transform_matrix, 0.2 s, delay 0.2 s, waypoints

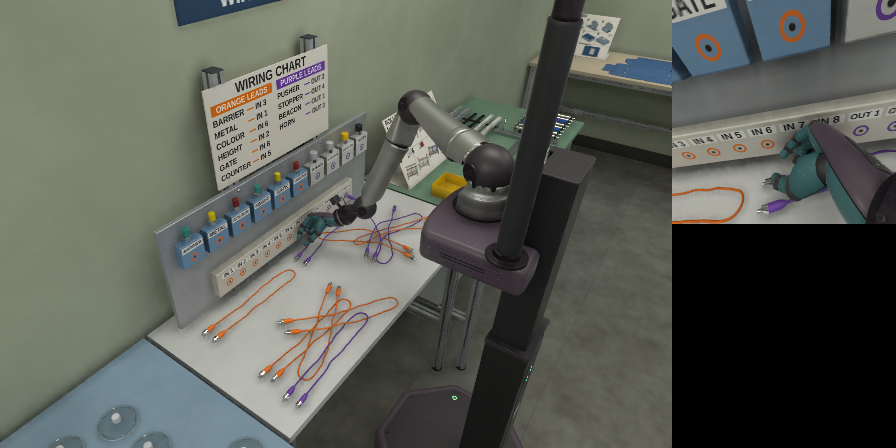R 616 35 68, 24 70 -67, 95 -31 2, 13, tips 14 27 124, 15 67 126, 7 44 74, -10 41 66, -21 39 60. Base. Camera -253 1022 1055, 49 -66 -58, -80 -59 0
matrix: 0.198 0.950 0.242 0.616 0.640 -0.312 0.703 0.035 0.743 0.016 -0.669 0.068; gripper: 0.013; thumb: 0.014 0.027 0.124; index: 0.015 0.067 0.126; middle: 0.007 0.044 0.074; ring: -0.010 0.041 0.066; little: -0.021 0.039 0.060
base: 0.000 0.000 0.000

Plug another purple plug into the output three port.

matrix: 0.206 0.946 0.252 0.617 0.639 -0.325 0.697 0.037 0.741 0.017 -0.672 0.058; gripper: 0.014; index: 0.015 0.066 0.126; middle: 0.006 0.044 0.074; little: -0.021 0.039 0.058
base: -0.001 0.000 0.000
